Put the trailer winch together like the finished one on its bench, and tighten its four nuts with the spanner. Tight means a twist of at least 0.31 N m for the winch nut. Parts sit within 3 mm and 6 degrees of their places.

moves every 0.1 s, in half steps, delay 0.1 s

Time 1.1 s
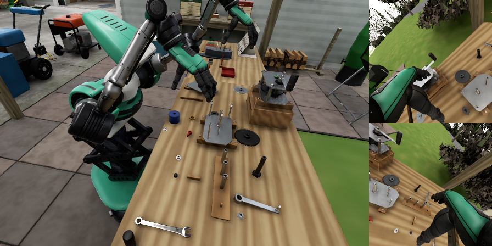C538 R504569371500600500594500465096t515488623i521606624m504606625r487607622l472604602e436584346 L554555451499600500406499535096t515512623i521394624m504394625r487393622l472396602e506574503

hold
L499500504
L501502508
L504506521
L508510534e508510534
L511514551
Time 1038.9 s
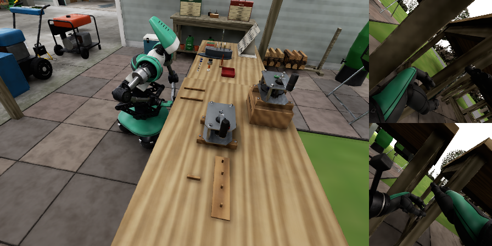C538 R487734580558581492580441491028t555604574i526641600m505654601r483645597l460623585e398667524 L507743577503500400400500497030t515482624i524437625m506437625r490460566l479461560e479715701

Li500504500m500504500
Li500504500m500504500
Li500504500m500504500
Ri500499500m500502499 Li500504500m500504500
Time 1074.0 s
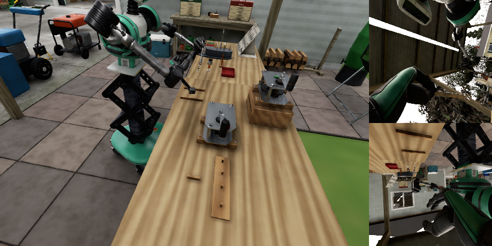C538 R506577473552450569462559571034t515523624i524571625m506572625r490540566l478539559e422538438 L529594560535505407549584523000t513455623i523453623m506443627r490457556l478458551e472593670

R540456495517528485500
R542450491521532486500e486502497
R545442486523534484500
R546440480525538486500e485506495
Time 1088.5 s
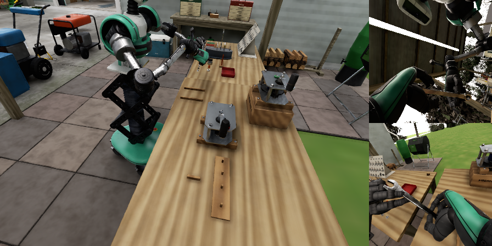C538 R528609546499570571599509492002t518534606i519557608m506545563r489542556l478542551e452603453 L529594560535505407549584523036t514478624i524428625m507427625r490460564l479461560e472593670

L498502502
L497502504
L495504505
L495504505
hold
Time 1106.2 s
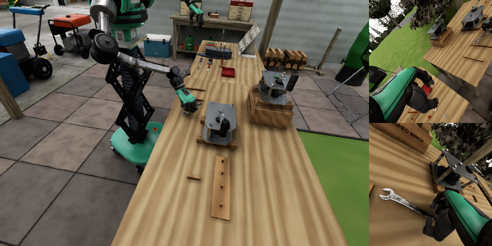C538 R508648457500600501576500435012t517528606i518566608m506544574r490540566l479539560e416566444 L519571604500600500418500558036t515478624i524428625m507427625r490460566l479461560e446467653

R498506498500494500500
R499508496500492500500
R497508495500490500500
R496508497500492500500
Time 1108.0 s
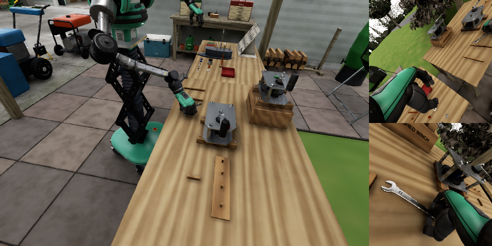C538 R507653456500600500581500441012t517528606i518566608m506544574r490540566l479539560e415566444 L519571604500600500418500558036t515478624i524428625m507427625r490460566l479461560e446467653

R500500500
hold
hold
Ri499500500
hold
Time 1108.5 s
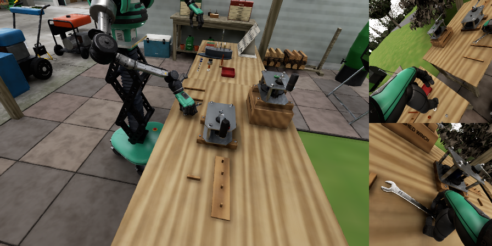C538 R507653456500600500581500441012t517528606i517566608m506544574r490540566l479539560e415566444 L519571604500600500418500558036t515478624i524428625m507427625r490460566l479461560e446467653

hold
Rt500502500i500498500
Rt500505500i500495500
hold
Ri501495500
Rt500502500i501495500
hold
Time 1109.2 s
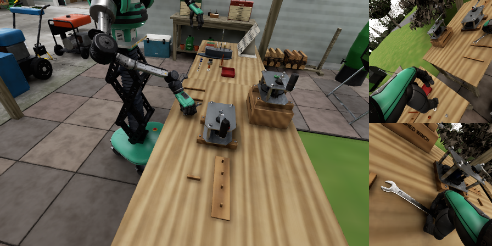C538 R507653456500600500581501441005t517532606i518561607m506544574r490540566l479539560e415566444 L519571604500600500418500558036t515478624i524428625m507427625r490460566l479461560e446467653

Rt500502500i500495500
Rt500499500i500499500
Rt500501499i500498499m500500498r500500498l500500499
Rt501504498i501497498m500500497r500500497l501500497
R500502500m500500497r500500497
R500502500t501505498i501495498m500500497r500500497l501501497
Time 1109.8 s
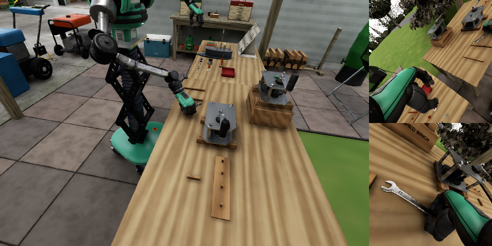C538 R507653456500600500581501441001t518534606i519557607m506544572r490540564l479539558e415566444 L519571604500600500418500558036t515478624i524428625m507427625r490460566l479461560e446467653

Rt500503499i500496499m500500497r500500497
Rm500500497r500500497l500500498
Rm500500497r500501497l500500498
Rm500500497l500501498
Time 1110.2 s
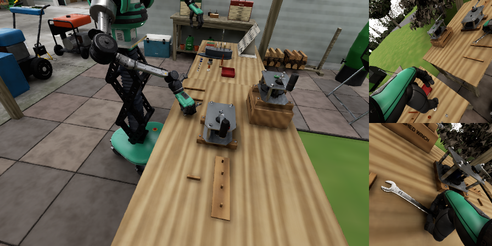C538 R507653456500600500581500441001t518534606i519557607m506544569r490540561l479540555e415566444 L519571604500600500418500558036t515478624i524428625m507427625r490460566l479461560e446467653

hold
hold
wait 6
R500498500
R500496500
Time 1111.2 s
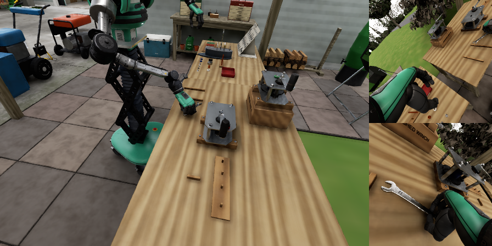C538 R507653456500600500581500441001t518534606i519557608m506544566r490541559l479541553e415566444 L519571604500600500418500558036t515478624i524428625m507427625r490460566l479461560e446467653

R500494500
R500494500
hold
hold
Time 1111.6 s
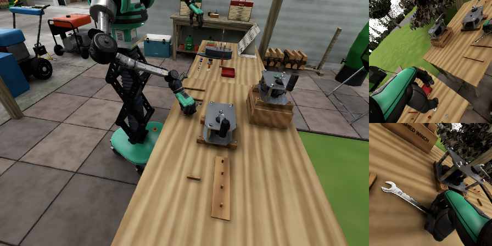C538 R507652456500600500581501442001t518534606i518557608m506544566r490541559l479541553e415565444 L519571604500600500418500558036t515478624i524428625m507427625r490460566l479461560e446467653

hold
R498498498
R499498494
R496500489500502500500
R493500482500504500500
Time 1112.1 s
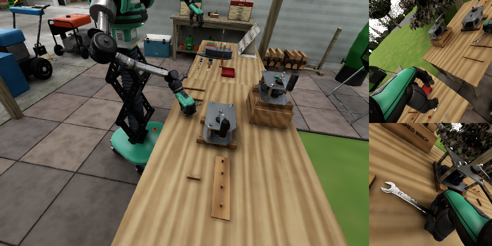C538 R507651455500600500581501441001t518534606i518557608m506544566r490541559l479541553e415565443 L519571604500600500418500558036t515478624i524428625m507427625r490460566l479461560e446467653

R490500478500506500500i501495497m500501500r500501499
R489498474500508500500t500505498i501494497m500501499l500501499
R489498472500508500500
R489498470500506500500m500500498r499501498l500501498
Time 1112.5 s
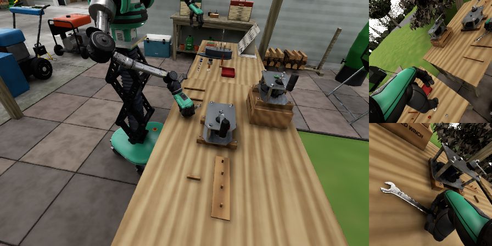C538 R505651451500600500578501438001t517534606i518556608m506545565r490542558l479541553e413564442 L519571604500600500418500558036t515478624i524428625m507427625r490460566l479461560e446467653

R487500469500506500500
R488500467500508500500
R488500467500508500500
R487500469500508500500
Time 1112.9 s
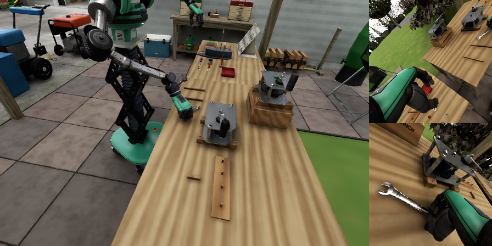C538 R502651443500600501575501433001t517534607i519555607m507544563r490542556l478542551e411562441 L519571604500600500418500558036t515478624i524428625m507427625r490460566l479461560e446467653

R487500469498508500500
R487498469498508500500
R487498471500508500500
R485500473500510500500
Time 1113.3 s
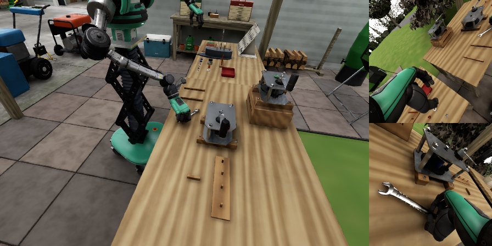C538 R500651438500600500571500430001t517534607i519555607m507544563r490542556l478542551e410560440 L519571604500600500418500558036t515478624i524428625m507427625r490460566l479461560e446467653

R482500474500514500500
R480500476500518500500
R480500478500518500500
R479500480500518500500
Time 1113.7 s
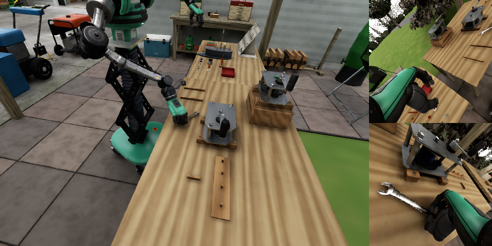C538 R496652432500600500562500422001t517534607i519555607m507544563r490542556l478542551e408559439 L519571604500600500418500558036t515478624i524428625m507427625r490460566l479461560e446467653

R479500480500520500500
R480500478500520500500
R480500478500520502500
R479500480500520502500
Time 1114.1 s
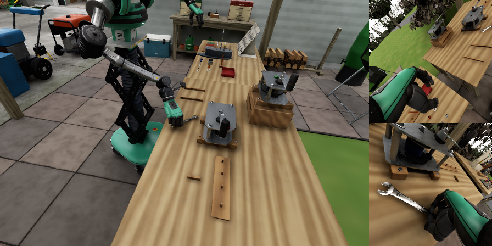C538 R492652428500600501552500415001t517534607i519555607m507544563r490542556l478542551e407558439 L519571604500600500418500558036t515478624i524428625m507427625r490460566l479461560e446467653

R481500482500518500500
R482498485500518500500
R486498487500520500500
R488498490498520500500
